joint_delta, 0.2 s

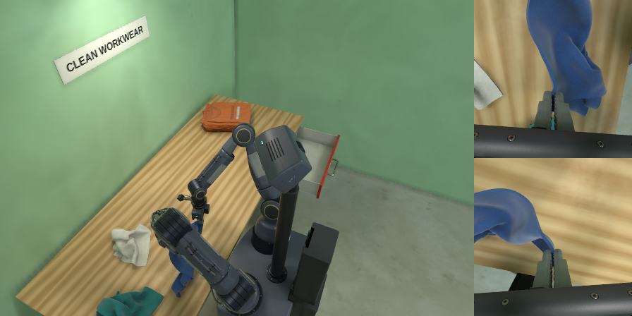R joints -1 35 22 115 -43 47 37, 391 -98 960, 0 2 -100, 30 -95 -2, 2. L joints -21 39 -3 105 -23 46 -61, 433 88 957, -3 0 -100, -99 12 3, 4. Torso joints 580. Base. Camera -151 623 2184, 32 -66 -68, -90 -43 -1

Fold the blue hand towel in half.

R521475532490517542402498 L489467502505505526509502 B500500500
